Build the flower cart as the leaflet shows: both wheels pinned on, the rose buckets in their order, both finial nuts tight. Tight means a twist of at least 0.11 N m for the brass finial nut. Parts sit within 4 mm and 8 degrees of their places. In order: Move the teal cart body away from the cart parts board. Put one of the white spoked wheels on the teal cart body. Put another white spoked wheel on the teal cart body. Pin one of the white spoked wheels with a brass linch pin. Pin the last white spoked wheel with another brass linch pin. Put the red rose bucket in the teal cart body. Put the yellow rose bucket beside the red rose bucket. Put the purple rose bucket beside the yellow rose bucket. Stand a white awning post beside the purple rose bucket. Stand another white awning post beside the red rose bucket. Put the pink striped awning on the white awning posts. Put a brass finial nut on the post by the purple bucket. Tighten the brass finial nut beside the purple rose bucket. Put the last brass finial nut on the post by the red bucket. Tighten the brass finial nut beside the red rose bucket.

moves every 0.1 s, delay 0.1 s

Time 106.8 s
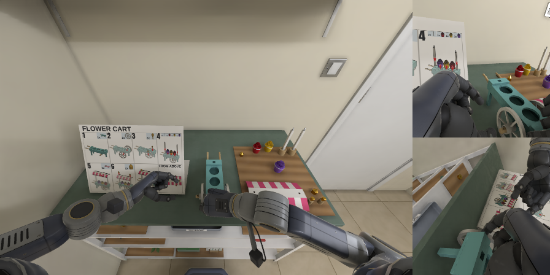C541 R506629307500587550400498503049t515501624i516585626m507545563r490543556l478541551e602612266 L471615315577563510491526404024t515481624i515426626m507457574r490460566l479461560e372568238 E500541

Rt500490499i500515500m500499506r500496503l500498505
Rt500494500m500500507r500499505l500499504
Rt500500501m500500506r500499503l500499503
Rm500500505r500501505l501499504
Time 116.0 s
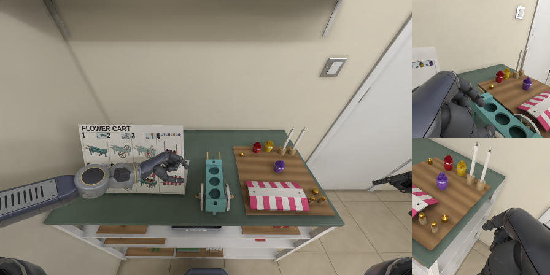C541 R653614307463593493481499598064t515493625i515600625m507544574r490540566l479539560e623584238 L481602322574567494468528409017t515476624i515431625m506457575r490460566l478461560e373556258 E500541

L527502510501512505500e514506541
L530501510501512505500e517506542
L532502510500511505500e522507543
L534503511500510506500e525508542
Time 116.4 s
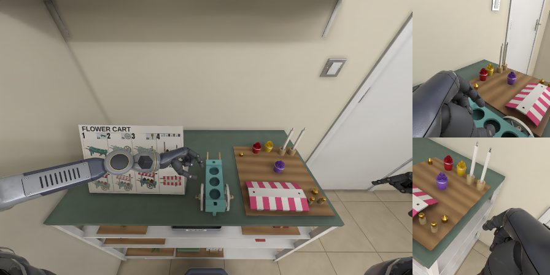C541 R653615307463593493481500598064t515493625i515600625m507544574r490540566l479539560e623584238 L493604326567572481450526418017t515476624i515431625m506457575r490460566l478461560e379559276 E500541

L537503511501508507500e530508542
L540502511501507508500e535506542
Re500499502 L542502511500506508500e539507539
L543502510500504508500e543508536
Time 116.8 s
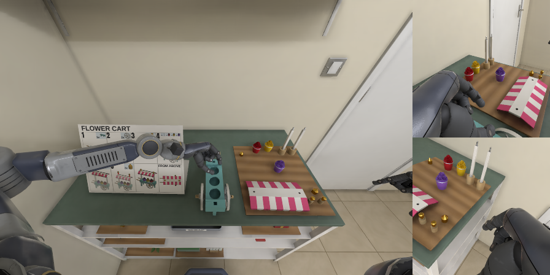C541 R653614307463593493481500598064t515493625i515600625m507544574r490540566l479539560e623584238 L510605331556578473436519426017t515476624i515431625m506457575r490460566l478461560e393562295 E500541

L545502509501501508500e545507532
L547502508501500507500e549507529
L548501506501498507500e553507525
L549500504501496507500e553507520
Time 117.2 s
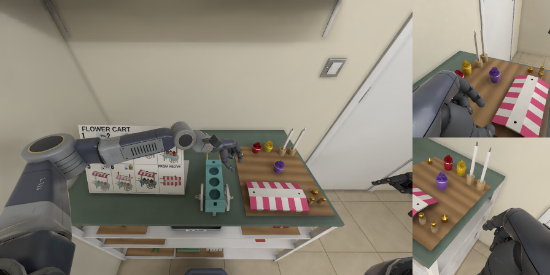C541 R653614307463593493481500598064t515493625i515600625m507544574r490540566l479539560e623584238 L530606335545584470431511428017t515476624i515431625m506457575r490460566l478461560e413566309 E500541

L548500501501495506500e554507515
L547500498500494505500e554508510
L546500496500492504500e553507505
L544501493501491504500e552508501
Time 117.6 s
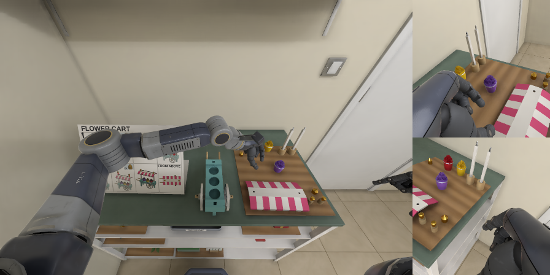C541 R653614307463593493481499598064t515493625i515600625m507544574r490540566l479539560e622584237 L551607337538589473436504424017t515476624i515431625m506457575r490460566l478461560e437569316 E500541

L542501490501491504500e551508497
L539502488500491503500e548507494
L536502487500490502500e545506491
L532503485501490502500e542506489
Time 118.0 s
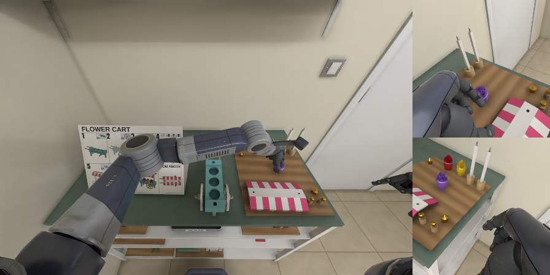C541 R653614307463593493481500598064t515493625i515600625m507544574r490540566l479539560e622585237 L570608333536591478446501416017t515476624i515431625m506457575r490460566l478461560e459572315 E500541

L528503484501491502500e538506487
L525503484501491501500
L522503484501492501500e531505485
L518503485500493501500
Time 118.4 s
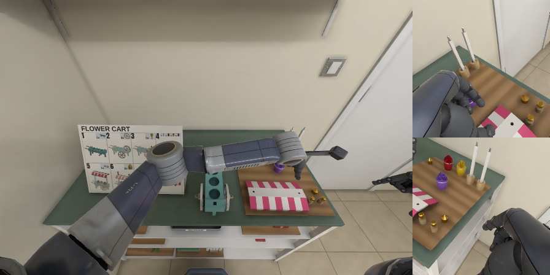C541 R653614307463593493481499598064t515493625i515600625m507544574r490540566l479539560e622584237 L584610327536592483459500409017t515476624i515431625m506457575r490460566l478461560e475574310 E500541

L514503486500494501500e523504486
L512502487501494501500
L509502488501495501500e517503489
L506501491501497500500
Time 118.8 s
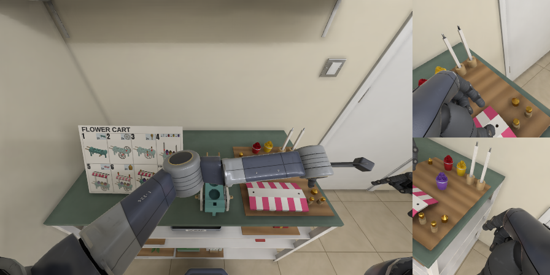C541 R652615307463593493481500598064t515493625i515600625m507544574r490540566l479539560e622585238 L590612322536592487467499406017t515476624i515431625m506457575r490460566l478461560e485577304 E500541

L504500494501498500500
L502500497
L500500498500499500500
hold
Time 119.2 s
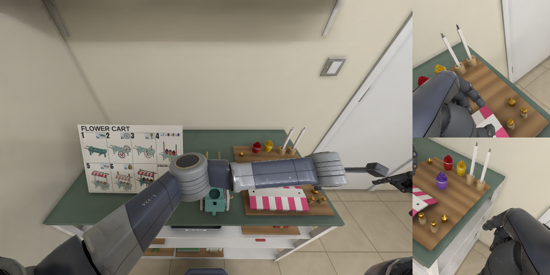C541 R652614307463593493481500598064t515493625i515600625m507544574r490540566l479539560e622584238 L593612319536593489472500404017t515476624i515431625m506457575r490460566l478461560e489576302 E500541

hold
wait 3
L498498498
hold
L499499499
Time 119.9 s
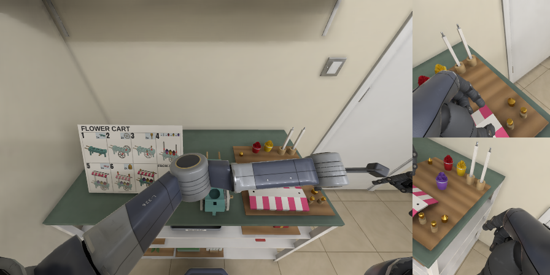C541 R652614307463593493481500598064t515493625i515600625m507544574r490540566l479539560e622584238 L593612319536593489472500404017t515476624i515431625m506457575r490460566l478461560e489576302 E500541

hold
hold
L501504499
L503509499
L505513498
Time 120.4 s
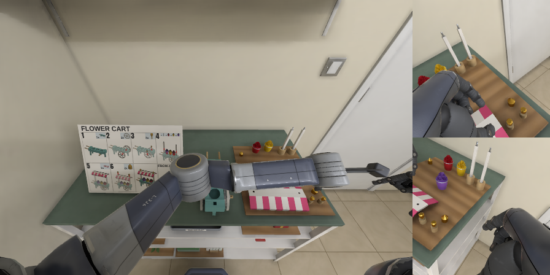C541 R652614307463593493481500598064t515493625i515600625m507544574r490540566l479539560e622584238 L594612319536593489472500404017t515476624i515431625m506457575r490460566l478461560e489576301 E500541

L506516498
L507518498
L508518497500500499500
L509518497
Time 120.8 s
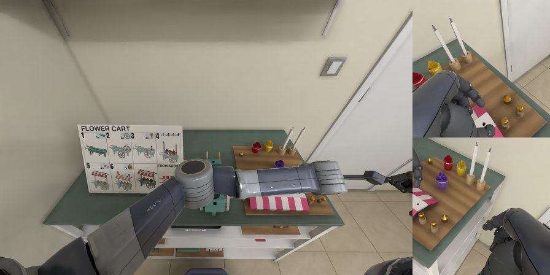C541 R652614307463593493481500598064t515493625i515600625m507544574r490540566l479539560e622584238 L597619319535593489472500404017t515476624i515431625m506457575r490460566l478461560e492579299 E500541

L509518498
L508516497
L506514497
L504511498
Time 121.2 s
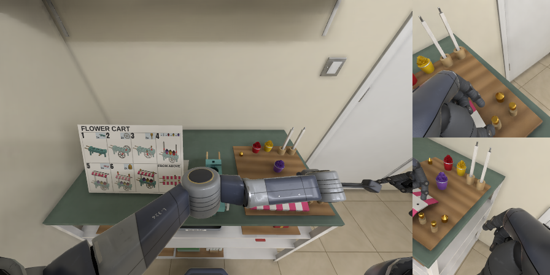C541 R652614307463593493481500598064t515493625i515600625m507544574r490540566l479539560e622584238 L601627318536593489472500404017t515476624i515431625m506457575r490460566l478461560e496582294 E500541

L502507498
L501502499
hold
L499499499
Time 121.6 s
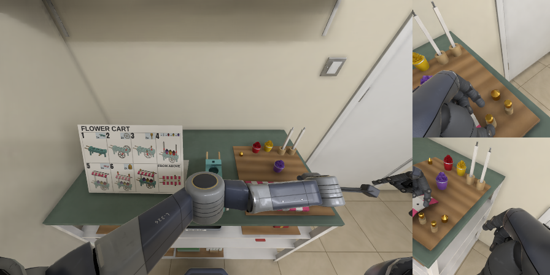C541 R652614307463593493481500598064t515493625i515600625m507544574r490540566l479539560e622584238 L603631317536593489472500404017t515476624i515431625m506457575r490460566l478461560e498583292 E500541

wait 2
L499502499
L500505500
L501508501
L501510501
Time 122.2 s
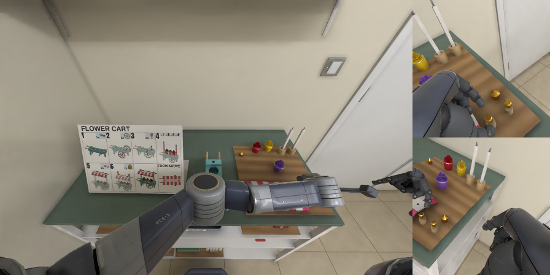C541 R652614307463593493481500598064t515493625i515600625m507544574r490540566l479539560e622584238 L604633318536593489472500404017t515476624i515431625m506457575r490460566l478461560e498583291 E500541

L500510501501500500500
L499509500
L499507499
L499505499
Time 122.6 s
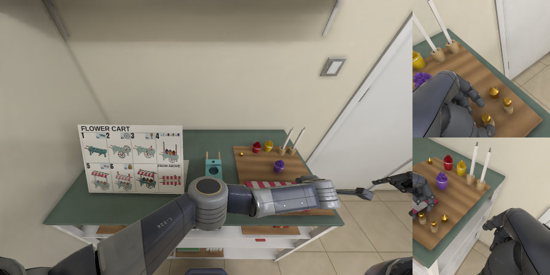C541 R652614307463593493481500598064t515493625i515600625m507544574r490540566l479539560e622584238 L604637319536593490472500404017t515476624i515431625m506457575r490460566l478461560e499585289 E500541

L499503499
L498502499
hold
hold
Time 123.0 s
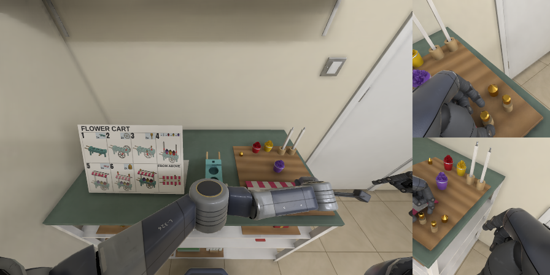C541 R652614307463593493481500598064t515493625i515600625m507544574r490540566l479539560e622584238 L604639318536593490472500404017t515476624i515431625m506457575r490460566l478461560e499586289 E500541

hold
Lt500494500i500504500
hold
Lt500494500i500505500
Lt500495500i500505500
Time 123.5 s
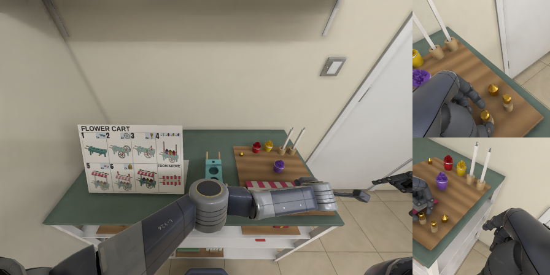C541 R652614307463593493481500598064t515493625i515600625m507544574r490540566l479539560e622584238 L604640319536593490472500404011t515471624i515434625m506457575r490460566l478461560e499586289 E500541

Lt500496500i500505500
Lt500496500i500505500
Lt500496500i500505500
Lt500496500i501505500
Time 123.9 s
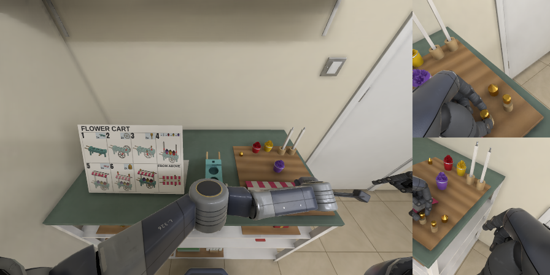C541 R652614307463593493481500598064t515493625i515600625m507544574r490540566l479539560e622584238 L604640319536593490472500404003t515466625i515439626m506457575r490460566l478461560e499586289 E500541

Lt500498499i500503499
L499499499t500493498i501506498m500500498r500500498l501500498
Lt501489496i502509496m500500497r500500497
Lm500500497l501500497
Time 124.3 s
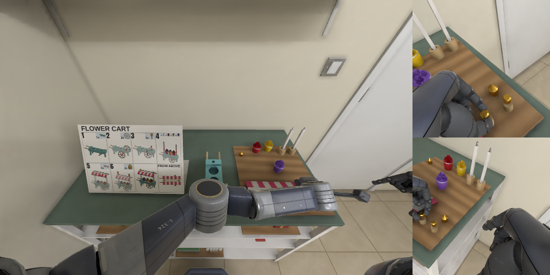C541 R652614307463593493481500598064t515493625i515600625m507544574r490540566l479539560e622584238 L604640319536593490472500404002t515466625i516441626m506457574r490460566l479461559e499586289 E500541

Lt501489497i501510497m500500497r500500497l501500497
Lm500500497r500500497
Li501510497m500500497r500500497l500500498
Lm500500497r500500497l500500498
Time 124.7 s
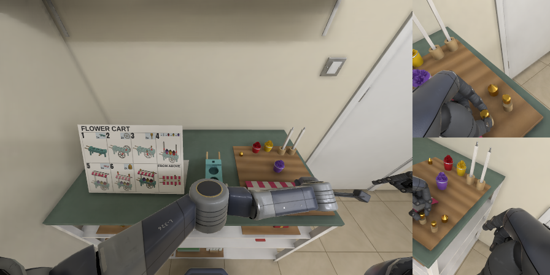C541 R652614307463593493481500598064t515493625i515600625m507544574r490540566l479539560e622584238 L604639318536593490472500404001t515465624i516441625m506456569r490460561l479461555e499586289 E500541

hold
Lm500500497r500499497l500499498
L498498499
L498497499t502489497m500500497l500499498
L498496499
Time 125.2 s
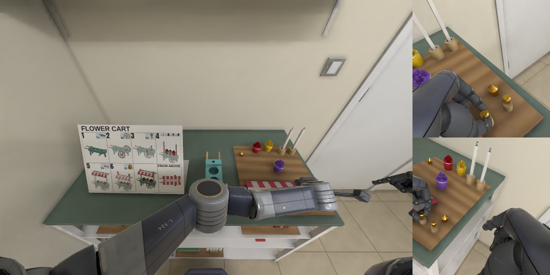C541 R652614307463593493481500598064t515493625i515600625m507544574r490540566l479539560e622584238 L604639319536593490472500404001t515465624i516441625m506456566r490459558l479460553e499585289 E500541

L499494499m500499498r499499499l500499499
L499492499
L499491499
L499490499m500500499r500499499l500499499
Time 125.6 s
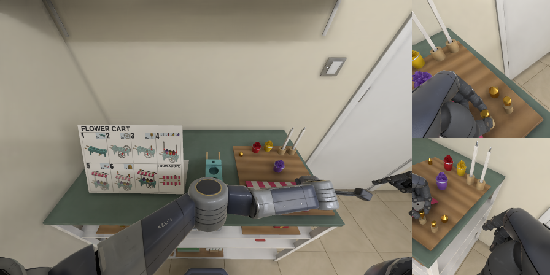C541 R652614307463593493481500598064t515493625i515600625m507544574r490540566l479539560e622584238 L604637319536593490472500404002t515465625i516441625m507455564r490458557l478459551e499585289 E500541

L499489499e501492501
L498488499
L497486499
L497485499
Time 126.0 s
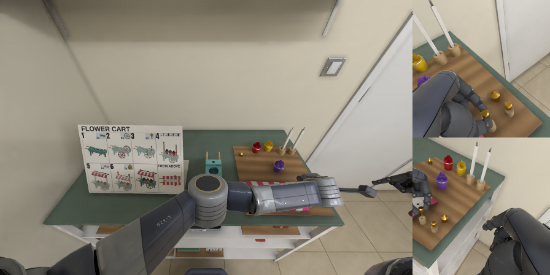C541 R652614307463593493481499598064t515493625i515600625m507544574r490540566l479539560e622584238 L604633319536593490472500404002t515465625i516441625m507455563r490458556l478458551e499583291 E500541

L497487499
L498489498
L498493499
L498496499
